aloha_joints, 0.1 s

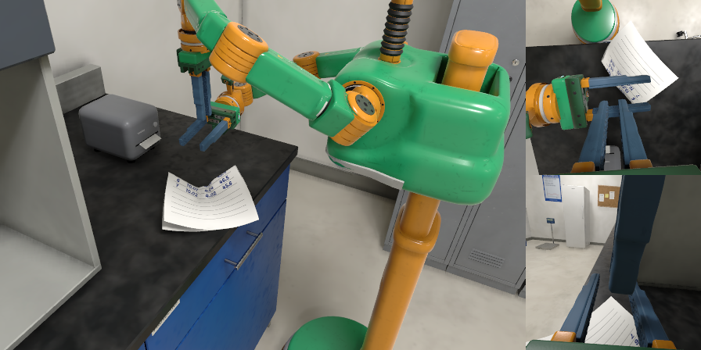R joints 73 8 -91 70 -12 29 -97, 383 204 163, -4 99 -10, 100 4 -2, 39. L joints 125 30 -109 75 121 -100 45, 389 155 211, -5 -1 -100, -5 100 -1, 14. Torso joints 783. Camera -62 835 610, 34 -75 -57, -90 -44 4
[2.190, 0.528, -1.895, 1.312, 2.120, -1.747, 0.788, 0.17, 1.268, 0.142, -1.582, 1.222, -0.205, 0.506, -1.685, 0.48, 0.783]

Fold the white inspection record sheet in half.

[2.276, 0.516, -1.878, 1.301, 2.145, -1.793, 0.951, 0.66, 1.328, 0.389, -1.651, 1.542, -0.193, 0.369, -1.556, 0.55, 0.783]
